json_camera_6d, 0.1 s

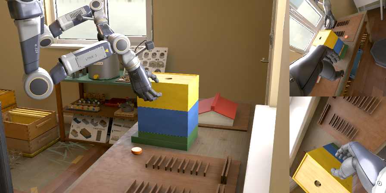R 47 -34 1289, 55 22 81, 9 94 -32, 40, tips 15 19 124, 21 74 126, 4 74 125, -13 75 121, -27 77 109. L -193 -213 1643, 3 96 28, -48 -23 85, 33, tips 15 -23 125, 21 -71 125, 4 -71 125, -12 -71 121, -27 -73 109. Base. Camera 605, -2 -96 -28
{"right": {"position": [0.047, -0.034, 1.289], "rotation": [0.829, -0.250, -0.501, 0.093, 0.944, -0.316], "gripper": 0.040, "thumb": [0.015, 0.019, 0.124], "index": [0.021, 0.074, 0.126], "middle": [0.004, 0.074, 0.125], "ring": [-0.013, 0.075, 0.121], "little": [-0.027, 0.077, 0.109]}, "left": {"position": [-0.193, -0.213, 1.643], "rotation": [-0.878, 0.158, -0.452, -0.478, -0.231, 0.847], "gripper": 0.033, "thumb": [0.015, -0.023, 0.125], "index": [0.021, -0.071, 0.125], "middle": [0.004, -0.071, 0.125], "ring": [-0.012, -0.071, 0.121], "little": [-0.027, -0.073, 0.109]}, "base": [0.000, 0.000, 0.000]}

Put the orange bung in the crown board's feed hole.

{"right": {"position": [0.040, -0.029, 1.281], "rotation": [0.855, -0.335, -0.397, 0.185, 0.911, -0.370], "gripper": 0.040, "thumb": [0.015, 0.019, 0.124], "index": [0.021, 0.074, 0.126], "middle": [0.004, 0.074, 0.125], "ring": [-0.012, 0.075, 0.121], "little": [-0.027, 0.077, 0.109]}, "left": {"position": [-0.192, -0.213, 1.643], "rotation": [-0.878, 0.157, -0.453, -0.478, -0.232, 0.847], "gripper": 0.033, "thumb": [0.015, -0.023, 0.125], "index": [0.021, -0.071, 0.125], "middle": [0.004, -0.071, 0.125], "ring": [-0.012, -0.071, 0.121], "little": [-0.027, -0.073, 0.109]}, "base": [0.000, 0.000, 0.000]}
